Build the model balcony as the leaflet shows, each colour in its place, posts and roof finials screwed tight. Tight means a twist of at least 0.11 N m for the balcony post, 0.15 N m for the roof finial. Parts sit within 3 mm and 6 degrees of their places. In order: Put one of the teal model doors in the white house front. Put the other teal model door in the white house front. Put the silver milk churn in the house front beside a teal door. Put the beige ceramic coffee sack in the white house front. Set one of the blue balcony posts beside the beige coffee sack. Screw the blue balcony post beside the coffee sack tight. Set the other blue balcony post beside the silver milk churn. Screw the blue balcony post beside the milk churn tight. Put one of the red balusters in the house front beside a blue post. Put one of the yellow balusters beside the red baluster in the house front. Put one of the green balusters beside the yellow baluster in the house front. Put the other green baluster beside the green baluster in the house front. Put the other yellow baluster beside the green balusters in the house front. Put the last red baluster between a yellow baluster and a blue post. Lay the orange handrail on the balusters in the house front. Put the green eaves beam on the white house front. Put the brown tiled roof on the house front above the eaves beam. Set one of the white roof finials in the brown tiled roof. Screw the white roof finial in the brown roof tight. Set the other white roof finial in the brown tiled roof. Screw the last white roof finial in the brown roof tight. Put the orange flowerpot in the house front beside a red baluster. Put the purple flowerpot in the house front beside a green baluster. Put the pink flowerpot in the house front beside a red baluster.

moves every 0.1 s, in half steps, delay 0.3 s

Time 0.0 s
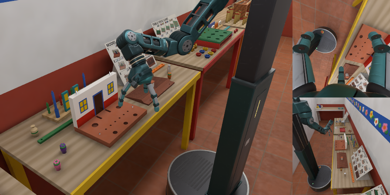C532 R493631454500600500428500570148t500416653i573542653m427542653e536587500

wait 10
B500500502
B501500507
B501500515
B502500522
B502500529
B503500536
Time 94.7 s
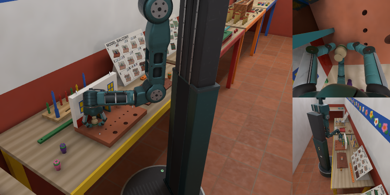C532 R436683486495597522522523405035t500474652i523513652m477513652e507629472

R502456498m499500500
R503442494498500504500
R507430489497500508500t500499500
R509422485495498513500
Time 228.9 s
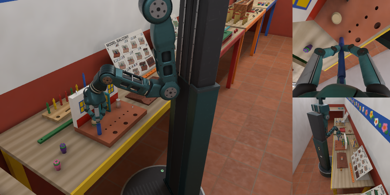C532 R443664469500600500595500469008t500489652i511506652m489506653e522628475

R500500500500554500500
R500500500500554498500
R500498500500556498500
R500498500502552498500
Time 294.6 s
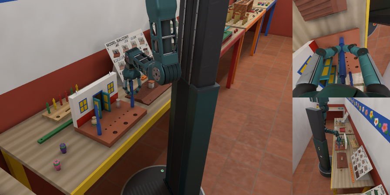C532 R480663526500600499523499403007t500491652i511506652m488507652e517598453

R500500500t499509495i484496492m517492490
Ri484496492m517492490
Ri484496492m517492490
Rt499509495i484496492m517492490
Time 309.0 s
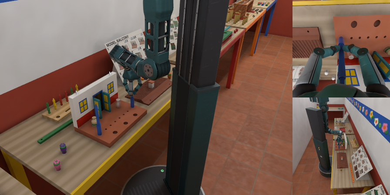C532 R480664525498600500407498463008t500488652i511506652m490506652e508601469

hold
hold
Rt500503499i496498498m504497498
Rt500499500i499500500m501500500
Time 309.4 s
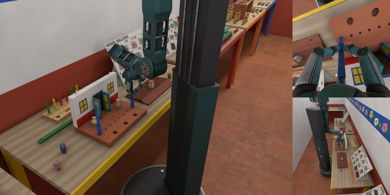C532 R480664525499600500401499483008t500488652i511506652m490506653e506601472

Ri501500500m499500500
Rt500498500i501501500m499501500
Rt500498500i502501500m498501500
Rt500497500i503501500m498501500
Rm497502500
Rt500498500i502501500m496502500
Rt500498500
Ri501501500
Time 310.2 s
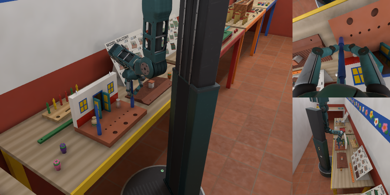C532 R480664525499600499401499484013t500485652i513508652m487507653e506601472

R500500500500488500500
R500500500500468500500m500500499
R500500500500448502500
R500500500500430502500
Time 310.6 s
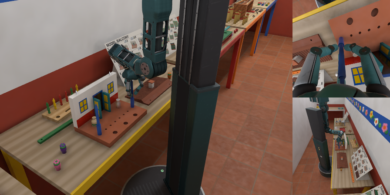C532 R480664525499600499401499484020t500482652i515509653m484509653e506601472

R500500498502420500500
R500500498502416500500
R500500500500416500500
R502502500500416500500
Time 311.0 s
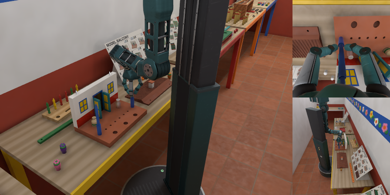C532 R480664525499600498414498449020t500481652i516509653m484509652e510601468

R502502500500416502500
R500500500500416502500
R500498500502424502500
R502498500502438502500
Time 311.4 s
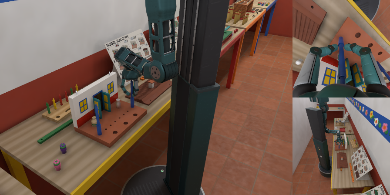C532 R480664525500600498462498408020t500481652i516509653m484509652e516600460

R502500500500458500500
hold
hold
R500500500500500502500
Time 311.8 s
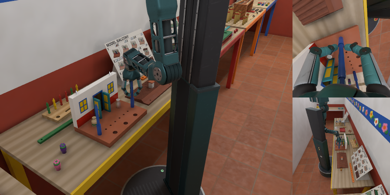C532 R480664525500600498517498401020t500481652i516509653m484509652e518598453

Rt500504500i495497500m504498500
hold
Rt500504500
Rt500504500i495497499m504498500
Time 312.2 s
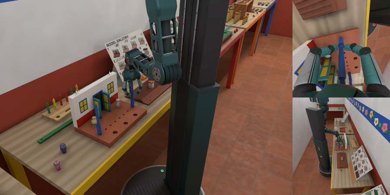C532 R480664525500600498525498403020t500481652i516509653m484509652e517598452

Rt500504500i495497499m504498500
Rt500500501i499500500m504498500
R500500500500510500500t500502499i496498498m503498498
R500500500500526500500t500506497i491495495m507496495
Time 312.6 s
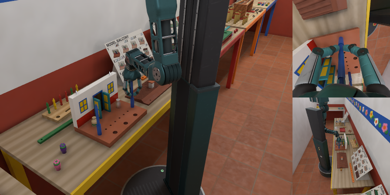C532 R480664525500600498525498403012t500486652i512507653m487507652e517598452

R500502500500544498500t500506496
R500500500500560498500
R500498500500568500500
R500500502500570500500m507496496
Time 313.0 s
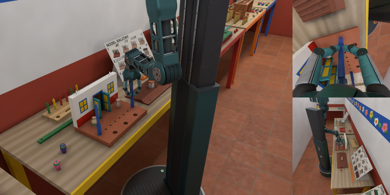C532 R480664525500600498516498401009t500487653i511506653m489507652e518598453

R500500502500570500500t500506497i491495495m508495495
R500498500500570500500t500507497i490494494m510494495
R498498502500572500500
R498498502500572498500t500506498i491495495m508495496
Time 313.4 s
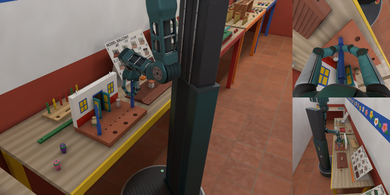C532 R481664525499600498474498403008t500487652i510506652m489507652e517599459

R500498502500570498500t500507497i490494494m509494495
R500498502500570500500m510494494
R500498502498564500500
R500500502498552500500
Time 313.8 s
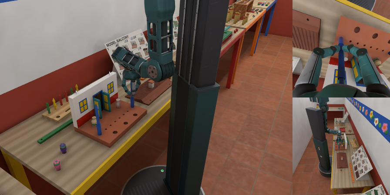C532 R480664525499600499424499435008t500488652i510506652m489506652e512601465

R500498502500534500500
R500498502500516500500
hold
hold
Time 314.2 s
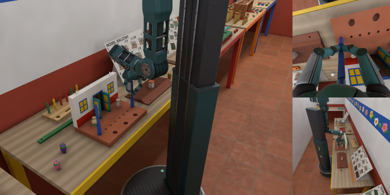C532 R480664525499600500404499473008t500488652i510506652m489506652e507601471

Rt500505497i492495495m507496496
Rt500502499i497498499m503498499
Rt500499500i501500500m499500500
Rt500499500i501501500m499501500
Rt500498500i501501500m498501500
Rt500497500i501501500m498501500
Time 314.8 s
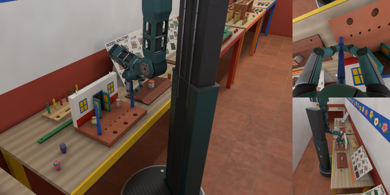C532 R480664525500600500401500484009t500487652i511506653m488507652e506601472

Rt500496500i503501499m497502500
Rm498501500
hold
Ri502501500
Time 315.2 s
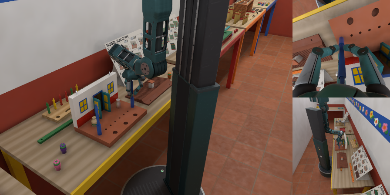C532 R480664525499600500401499484014t500484652i513508653m486508652e506601472

R500500500500496500500t500499500m499501500
R500500500500480500500
R500500498500458500500
R500500498500436502500
R500500500500422500500
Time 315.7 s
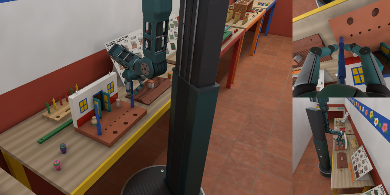C532 R480664526499600500402499482019t500482652i516509652m485509652e506601472

R502500500500418500500
R502500500500418500500
R500500500500416502500
R500500498500416502500
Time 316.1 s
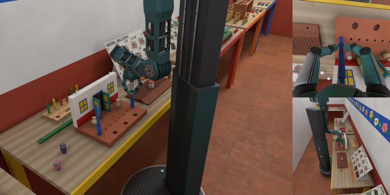C532 R480664525499600499414498448020t500482652i516509652m484509652e511601467

R500500498502416500500
R500500498502418502500
R502500500500430502500
R502500502500446500500
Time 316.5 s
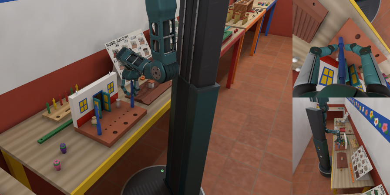C532 R480664525500600498469498405020t500481652i516509652m484509652e517599459

R500500502502470500500
hold
hold
Rt500502500i498499500m502499500
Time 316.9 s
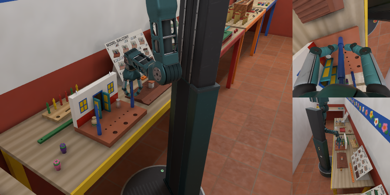C532 R480664525501600498521498402020t500481652i516509652m484509652e518598453

Rt500504500i496498500m504498500
Ri496498500
Rt500504500i496497500m504498500
Rt500504500i496497500m504498500
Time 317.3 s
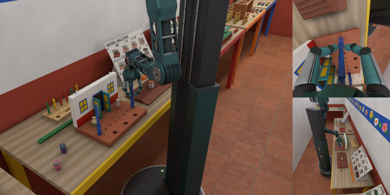C532 R480664525501600499525499403020t500482652i516509652m484509652e518598452

Rt500504500i496497500m504498500
R500500500500502500500t500501500i498499499m502499499
R500500500500518500500t500503498i494497496m506497496
R500500500500536500500t500506496i490494494m510494494
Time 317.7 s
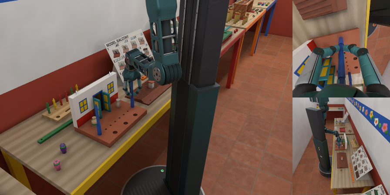C532 R480664525500600499525499403010t500487652i511507653m488507653e518598452

R500500500500552500500t500508495i489494493m511493493
R498498500500564500500t500508496i490494494
R498498500500570500500m510494494
R500498500500572500500
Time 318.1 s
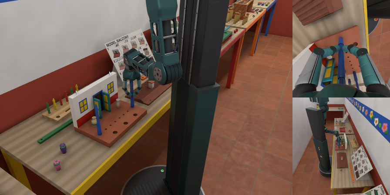C532 R480664525500600499507499400008t500487652i510506652m489506652e518598453

R500498500500572500500
R500498500500570500500
R500498500500570500500
R500498502498570500500
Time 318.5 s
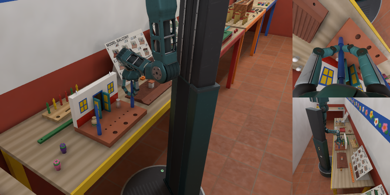C532 R480664525499600499456499410008t500487652i510506652m489506652e517600459

R500498502498570500500
R500498502500568498500
R500498502500558498500
R500498502498546500500t500505498i492495496m508495496
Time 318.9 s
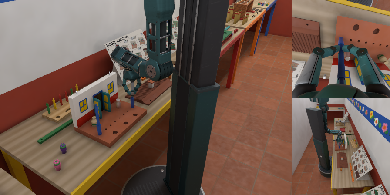C532 R480664525498600499420498440008t500488652i510506652m489506652e511601466

R500498502498526500500t500502499i497498499m503498499
R500498502500508500500t500499500i501500500m499500500
Rt500499500m499501500
R500500500t500498499i501501499m498501499
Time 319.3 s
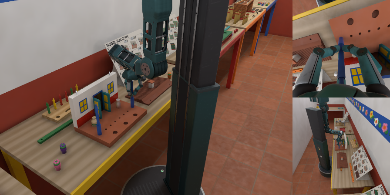C532 R480664525499600500402499480008t500488652i510506652m489506652e506601472

Rt500497499i501501499m498501499
Rt500497500i502501499m497502500
Ri502501500
R500500500500496500500i503501500
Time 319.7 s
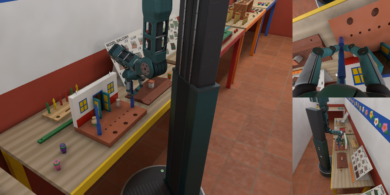C532 R480664525499600500401499484012t500486651i513507653m487507652e506601472

R500500500500478500500t500499500
R500500498500458500500t500499500
R500500500500438500500
R500500500500422500500t500499501m499501500
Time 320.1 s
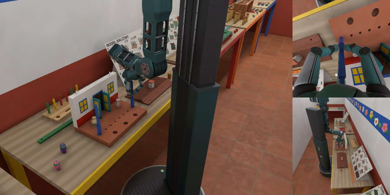C532 R480664526499600500402499480018t500483652i515509652m485509652e506601472

R500500500500416500500t500499501
R502500498500416502500
R500500498500418502500
R500498500502418500500
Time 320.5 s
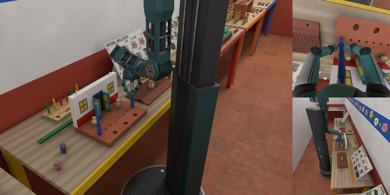C532 R480664525499600499424499435020t500482652i516509652m484509652e511601467

R500498500502416500500
R502500500500418502500
R502500500500430502500
R502500502502446500500
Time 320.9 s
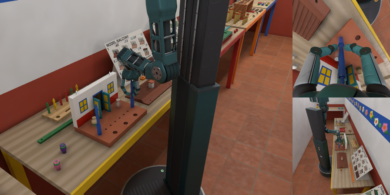C532 R480664525500600498477498403020t500481653i516509652m484509652e517599459

R500500502502470500500
hold
hold
Rt500503500i498499500m502499500
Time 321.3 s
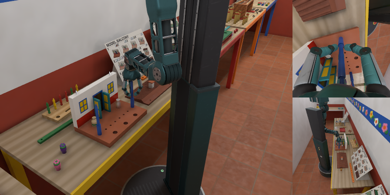C532 R480664525501600499521498402020t500481653i516509652m484509652e518598453

Rt500505500i496498500m504498500
Rt500505500
Rt500505500i496498500m504498500
Rt500505500i496498500m504498500
Rt500505500i496498500m504498500
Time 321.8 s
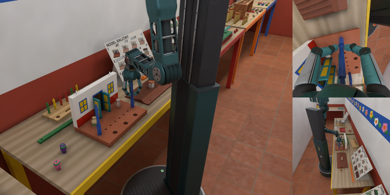C532 R480664525500600499525499403017t500484653i514508652m485509652e518598452

Rt500502498i497498498m503498498
Rt500505496i493496495m507496495
Rt500508495i489494493m511494493
hold
R500498500500502500500
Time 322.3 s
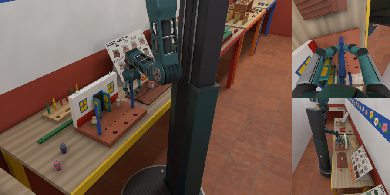C532 R480664525500600499525499403009t500488654i512507653m488507653e518598452

R500498500500516500500t500508496
R500500498500536500500
R500500498500554500500
R500498498500564500500
